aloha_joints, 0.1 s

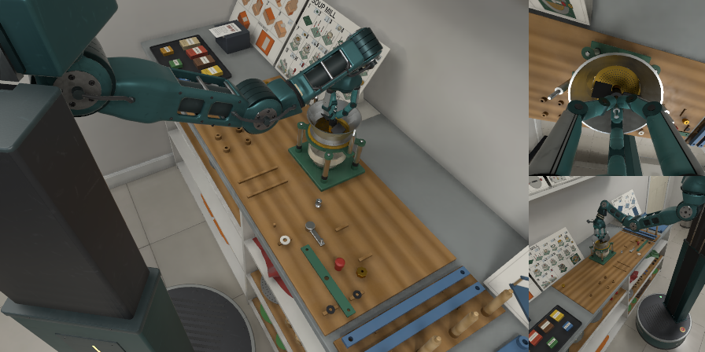R joints 54 53 58 38 -97 115, 465 -424 206, -1 0 -100, -94 -34 1, 3, tips 0 -10 152, 8 4 152, -9 5 152. Torso joints 716. Base. Camera -348 -338 864, 65 8 -76, 13 -99 0
[0.951, 0.933, 1.010, 0.669, -1.697, 2.014, 0.02, 0.000, -0.010, 0.152, 0.008, 0.004, 0.152, -0.009, 0.005, 0.152, 0.716, 0.000, 0.000, 0.000]

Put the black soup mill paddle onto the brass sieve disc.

[0.951, 0.927, 0.984, 0.667, -1.671, 1.992, 0.07, 0.000, 0.007, 0.142, -0.014, -0.009, 0.136, 0.013, -0.010, 0.135, 0.716, 0.000, 0.000, 0.000]
